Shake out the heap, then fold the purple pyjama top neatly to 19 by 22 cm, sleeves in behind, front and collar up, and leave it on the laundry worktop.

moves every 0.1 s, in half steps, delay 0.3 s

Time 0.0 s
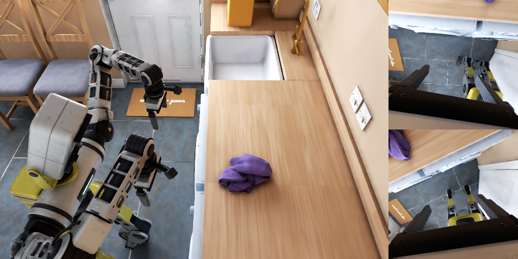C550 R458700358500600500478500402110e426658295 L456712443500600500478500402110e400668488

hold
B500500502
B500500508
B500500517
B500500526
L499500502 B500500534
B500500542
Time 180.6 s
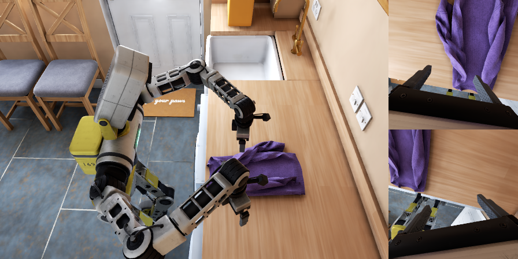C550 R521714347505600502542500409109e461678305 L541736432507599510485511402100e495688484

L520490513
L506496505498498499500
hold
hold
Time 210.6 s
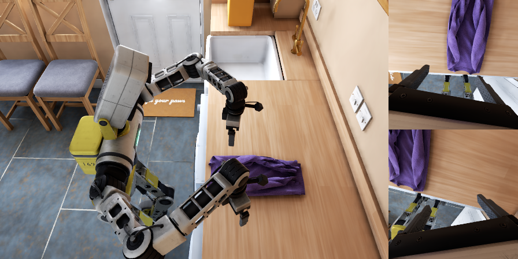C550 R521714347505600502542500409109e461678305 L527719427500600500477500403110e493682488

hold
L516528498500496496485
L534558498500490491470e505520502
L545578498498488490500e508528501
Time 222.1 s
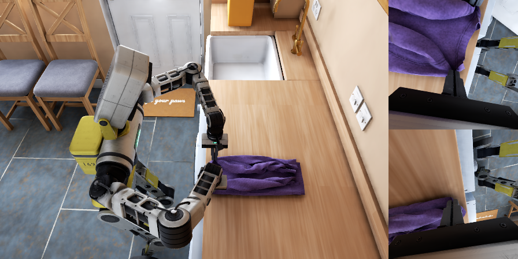C550 R506767391501598521400500506002e477683320 L510767430499598480400500506002e488709510

R490466498 L491464500
R492468499 L490468502
R496480500 L495482502
hold
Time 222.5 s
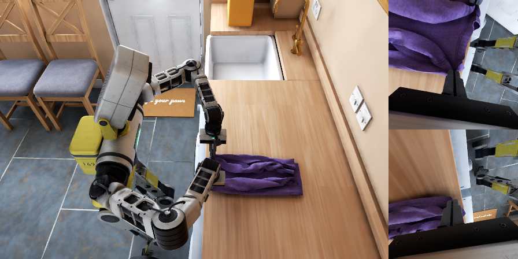C550 R504761391501598521400500506002e476681318 L508761430499598480400500506002e488706511

L500500500
R500500500
hold
hold
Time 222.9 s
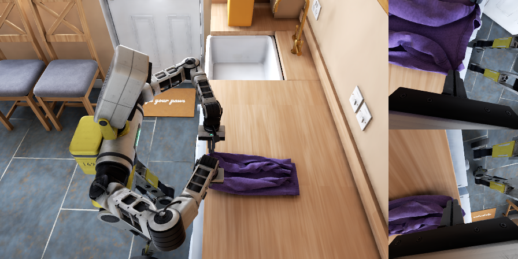C550 R503756391501598521400500506002e474679317 L507756431499598480400500506002e487705511

hold
R493484501e493484501 L491484500e497486503
R485468500 L481466503e494478508
R478456501 L474454504e493474506
R476454500 L472452503
R476454500 L473452501
R475454502 L473454501
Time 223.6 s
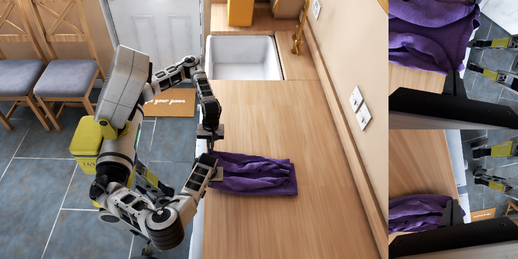C550 R501753391501598521400500506002e472676317 L505753431499598480400500506002e487702512

R475456502 L471456502
R473458501 L471458502
R473460501e480478495 L473462501
R473464501 L473464501
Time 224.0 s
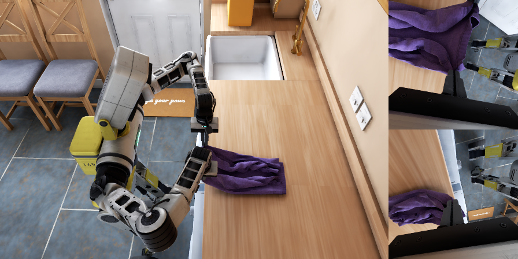C550 R496743391501598521400500506002e468673315 L499743431499598480400500506002e485697513

R478468501 L475468502
R482474501 L480474500
R489486500 L489484500
hold
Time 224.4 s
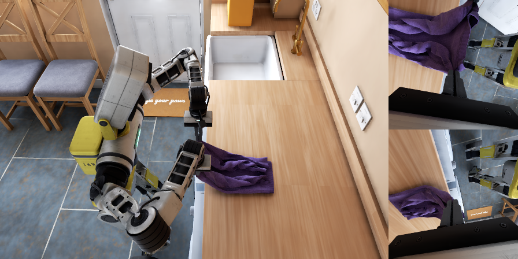C550 R490733392501598521400500506002e463668314 L493733432499598480400500506002e484692514

hold
hold
hold
hold
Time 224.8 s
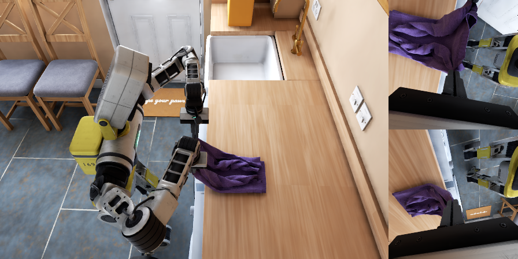C550 R488731392501598521400500506002e462668313 L491730432499598480400500506002e483691513

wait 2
R493480501 L491482500
R484460502 L484464502
R481452503 L481456503
R484458502 L484460502
R491476500 L491476500
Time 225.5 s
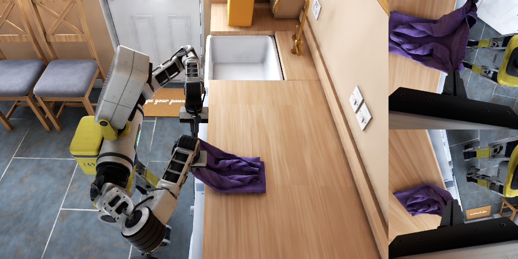C550 R487728392501598521400500506002e461667313 L490728432499598480400500506002e483690513

R502490501 L500490500
R522492501 L522490501e500496500
R541486501 L541486501e502494496
R562486499 L559488500e507498490
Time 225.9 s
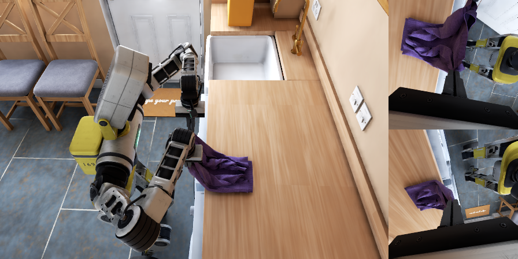C550 R484721392501598521400500506002e459665313 L487721432499598480400500506002e482686513

R571490497 L569490498
R569496498e523500521 L568496500
R562500499 L562500499
R557502499499500497500 L555502499
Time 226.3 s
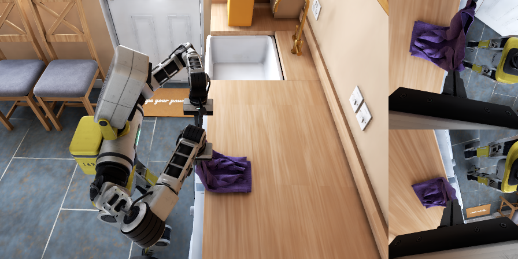C550 R496718392500598521400499506002e463666316 L498718432498598480400499506002e484686510

R554504498 L553502500
R547502499 L548502500
R538500499 L539502500
R522500499 L520502500
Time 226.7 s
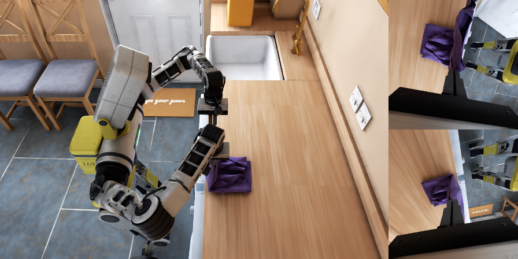C550 R507718392501598521400500505002e467666320 L510718432498598480400499506002e486687508

L506500501
hold
hold
hold
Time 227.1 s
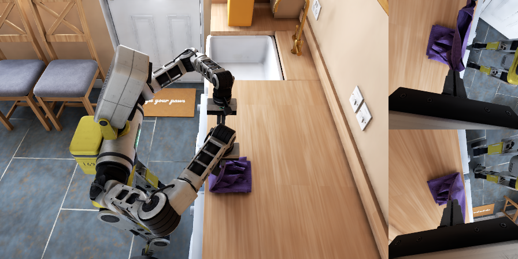C550 R514719391501598520400500505002e470667322 L516719432498598480400500506002e488688505

hold
hold
hold
hold
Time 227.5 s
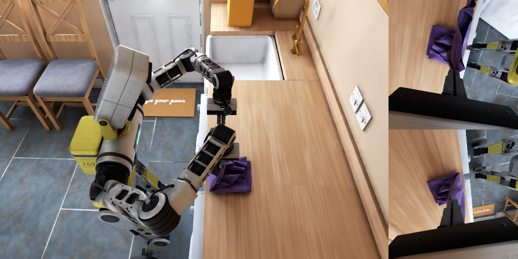C550 R514719391501598520400500506002e470667322 L516719432499598480400500506002e488688505

hold
hold
hold
hold
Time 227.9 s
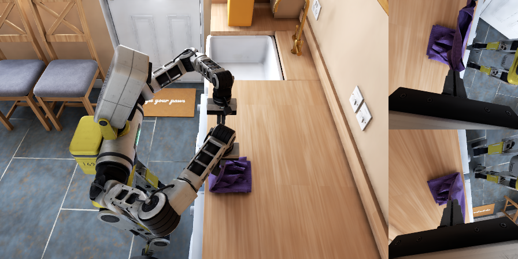C550 R514719391501598521400500506002e470667322 L516719432499598480400500506002e488688505

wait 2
R515508500 L513508499498500499500
R530516501499500497500 L529516500499500497500
R542522499500500496500 L542522499500500496500
R545522498 L547522499
R547524499500500496500e516510518 L547524499500500496500e508506486
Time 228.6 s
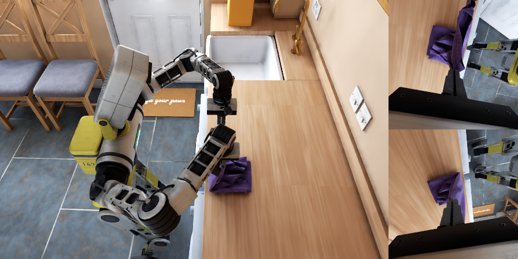C550 R515719391501598521400500506002e471668323 L517719432499598479400500506002e488688505

R548526500500500496500 L548526500500500496500e506502487
R547528499500500496500 L546526501500500496500e508508486
R543528497500500496500 L544526500500500496500
R540530498500500496500 L540528498500500496500
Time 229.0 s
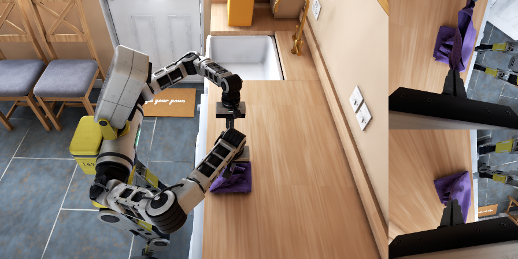C550 R525724391504598520400503505002e475671326 L527724431501598479400502506002e490690502

R536530498501500494500 L536530498500500496500
R534532498501502494500 L533532499501500494500
R532532497501500494500 L531534499501500494500
R532534497498500495500 L531534499501500494500
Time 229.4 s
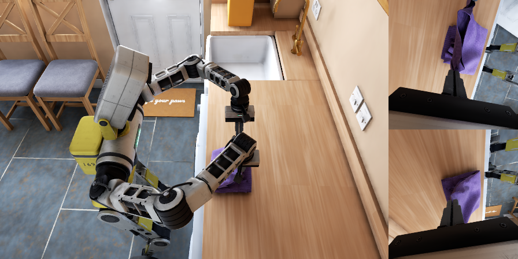C550 R534730391506598520400505505002e479674329 L536730431504598479400505506002e492693499

R531536499498500495500 L531536499500500496500
R529536500500500496500 L529536498500500496500
R529538500501500494500 L529538500498500495500
R529540498 L529540500499500493500
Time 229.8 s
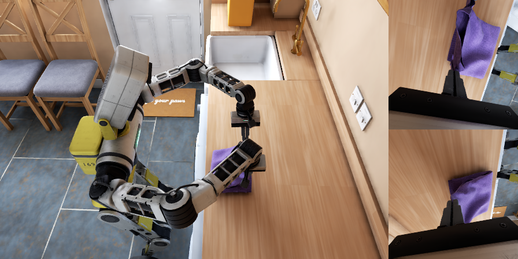C550 R541737390510597520401509506002e482678331 L543737431508598479401509506002e493696497

R529542498500500496500 L529542500501500494500
R528546497500500496500 L529544498500500496500
R527544499499500493500 L527546499500500496500
R525540498499500493500 L524542500501500494500e504514491
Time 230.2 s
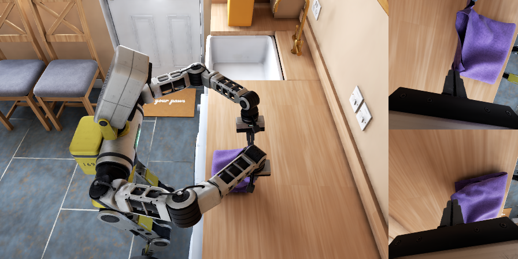C550 R548747390513597520401513505002e486685334 L550747431512597478401513506002e495702494

R520532500500500496500 L518534499501500494500e503508493
R512518499 L512518499
R503506499501500498500
hold
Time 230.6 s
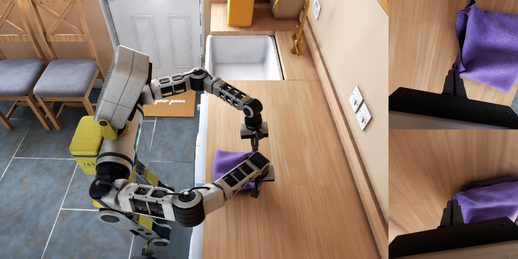C550 R553755390517597519401516505002e488689336 L556755430514597479401516506002e496705492

R500500500
hold
R504506500 L504504502
R511514496 L510514502
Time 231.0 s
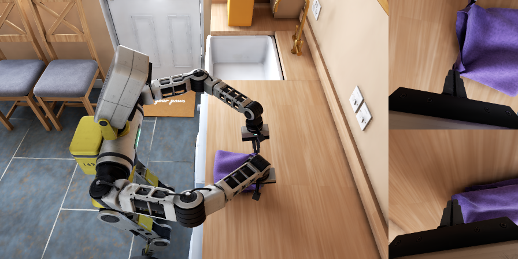C550 R555757390518596520402517505002e488691336 L557758430516596478402517506002e496706492

R516522494 L516524503
R518528495 L519528502
R517528497 L517528501
R514528498 L513528501
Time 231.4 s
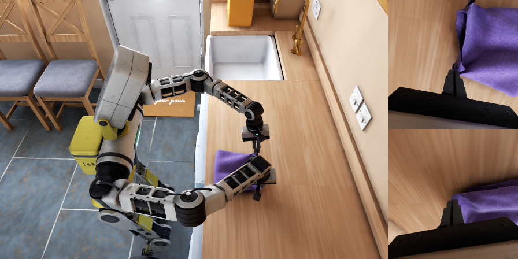C550 R556760389518596520402517505002e489693337 L558759430516596478402517506002e496708490

R510526498 L511526500
R507524499 L509522500
R505516498 L506518501
R503508499
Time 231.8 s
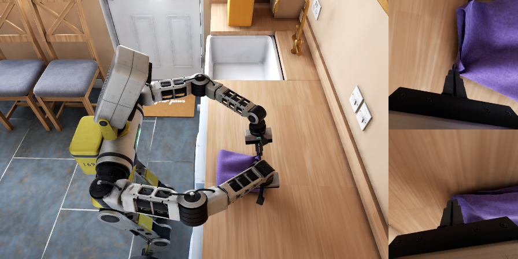C550 R559765388518596520402517505002e490696339 L561765431515596478402517506002e497710488

hold
hold
R504500500500500500510 L504500502500500500510
R506500501500500500518 L506498501500500500518
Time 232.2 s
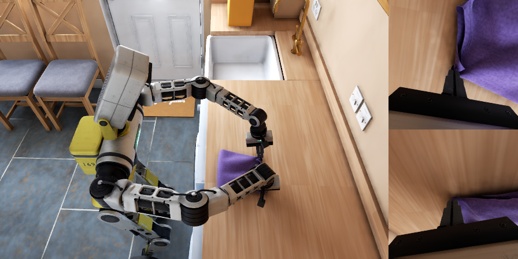C550 R560768388518596520402517505002e491699340 L563769430515596478402517506002e497712487

R506500501 L507498499
R506498501 L505496498
hold
R502498501 L503496499
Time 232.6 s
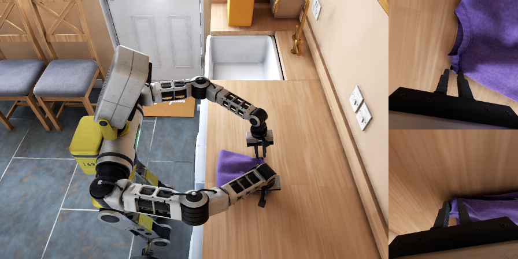C550 R561768388518596520402517505020e491699341 L564768431515596478402517506020e497712486

R502484496 L504484502
R505468494500500500504 L506468505500500500504
R505454489e497470501 L507456510
R504448486498500499505e495468498 L503448512500500500505
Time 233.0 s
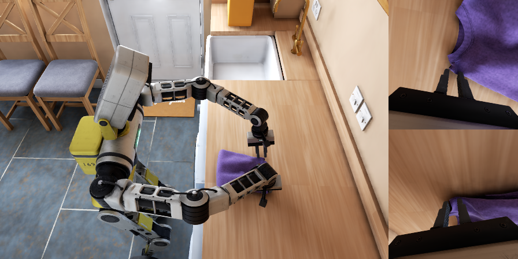C550 R562768388518596520402517505020e491699342 L564768431516596478402517506020e497712485

R495436478 L495438520
R483430468500500500506 L487430529500500500506e492464532
R474424466 L479424537e488458541
R466426467501500503504 L470426542502500501503
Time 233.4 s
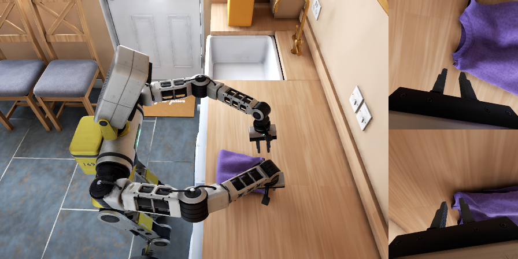C550 R563759386518596520402518505029e490694341 L565759432516596478402517506029e497708486

R462436477499500506500 L465436544506500505500
R459446484500500509503 L461444544511500509504
R452452489501500512500 L454452543514498513500
R447454492501500513504 L451454546514498513504
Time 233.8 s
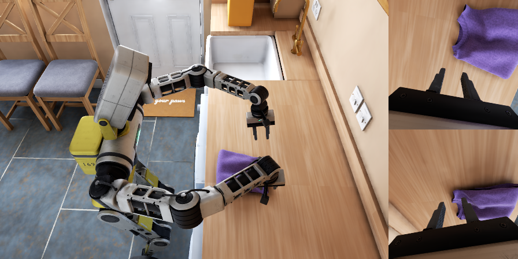C550 R557742379518596520402517505039e484684331 L560741441516597480402517506038e494698496

R448458494501500513500 L449458545515500511500
R449462497501500513504 L451462541515500511504
R456468496500500511500 L458468536515498511500
R462474496500500511500 L466474531513498510500e490476508
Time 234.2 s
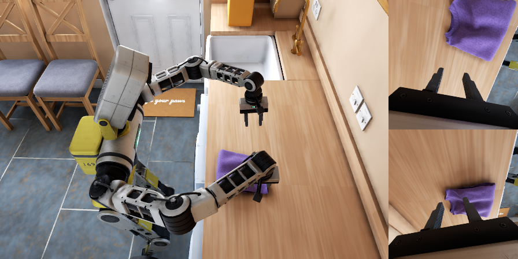C550 R547732376511597520401510505046e480679327 L552732450509599488401509506046e492694500

R479484497 L481486518509500509500
L493496506
R500500500501500503500
hold
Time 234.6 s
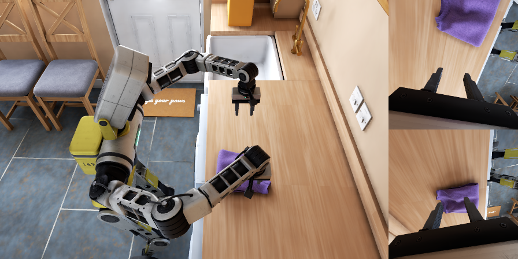C550 R537725376502598520400501506050e476676324 L542724458501600499400501506050e488688504

R500500500500500500500
L498504499500500500497
L489524495
L478546490503500499496
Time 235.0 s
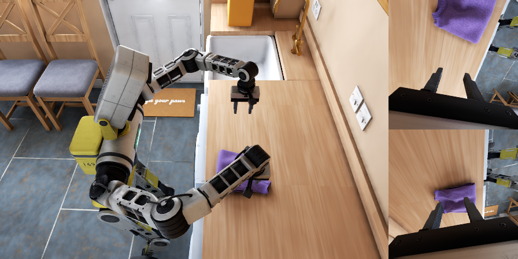C550 R537724376501598521400500506050e477676324 L541724459500600500400500506050e489688504

L469562486
L465570484504500500500
L463576484
L463576484503500499495e496524514
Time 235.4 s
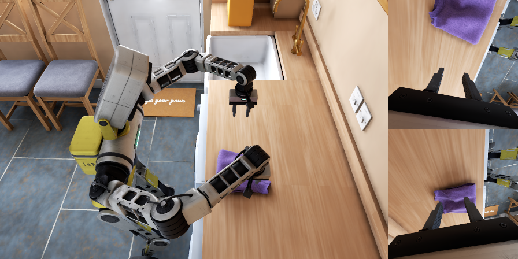C550 R537724376501598521400500506050e477676324 L538731457500600502400500506045e488692507

L469574482502500501500
R499500502 L475568482504500502500
L481566483
L486564483
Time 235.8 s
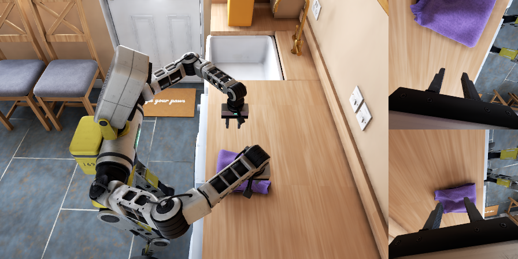C550 R537724375501598521400500506050e477676324 L531745454500600504400500506040e487697509

L488562482
L490558483
L493546481
L496532480
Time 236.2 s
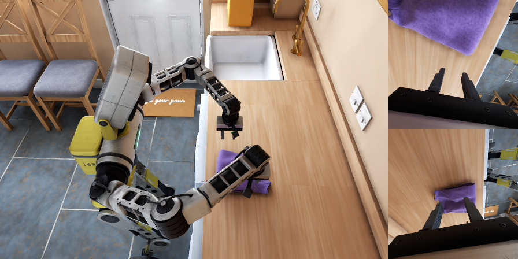C550 R537724376501598521400500506050e477676324 L527762450500600506400499506040e489704508

L497516481
L498506479
L499500478
L498500479e509492484
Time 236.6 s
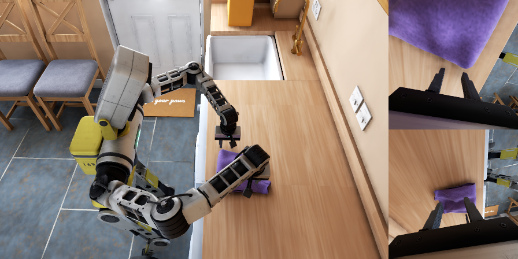C550 R537724376501598521400500506050e477676324 L525771446500600505400499506040e491708505

L500500480
L500500480
L499500482
L499500487
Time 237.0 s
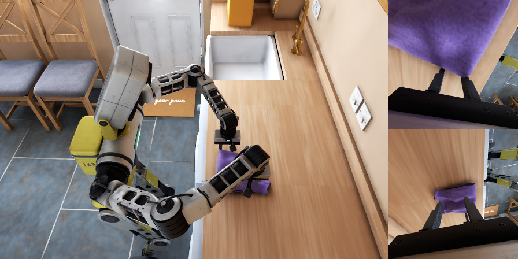C550 R537724376501598521400500506050e477676324 L525771442500600505400499506040e492708503

L499500493
hold
hold
R501498498500500500505 L501500507
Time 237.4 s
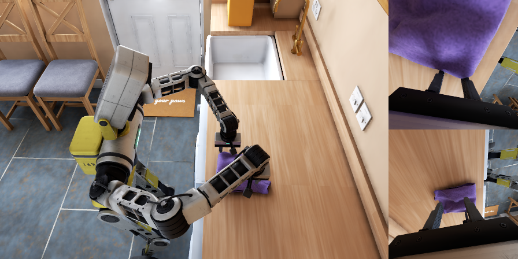C550 R537725376501598521400500506050e477676324 L525771438500600505400499506040e493707499

R501494498500500500511 L501500513
R500492500 L501498518
R500494500500500500505 L501498522
R500494500 L503496523
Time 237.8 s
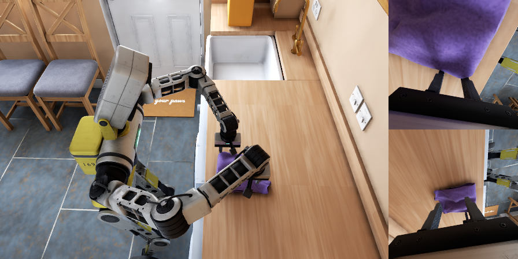C550 R537724375501598521400500506061e477676324 L525771439500600505400499506040e493707501

R500494500500500500506 L503494523500500500507
R501494498 L502486525
R501494498500500500505 L504476526500500500506
R499492497 L508460526
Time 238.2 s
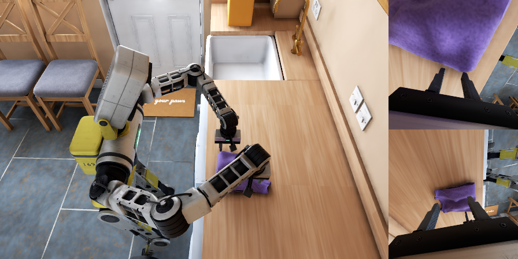C550 R537723375501598521400500506072e476675324 L525770444500600505400500506047e491707504

R498492499500500500506 L510448526500500500507
R501494498 L510440526
R501494498500500500505e498492504 L512438527500500500510
R500494500 L515436526498500499500
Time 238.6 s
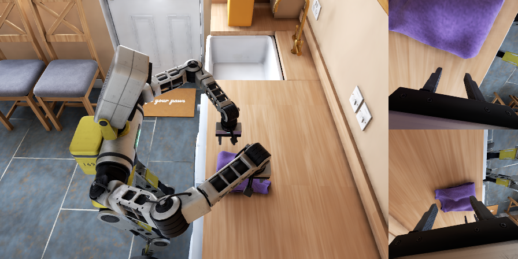C550 R537721375501598521400500506083e476675324 L526764449500600505400500506060e489705507

R500494500500500500506 L517434525496500500510
R498494499 L522430525496498500500e490466507
R499494497500500500505 L524424524496500500510
R501494498 L526420525496500500500
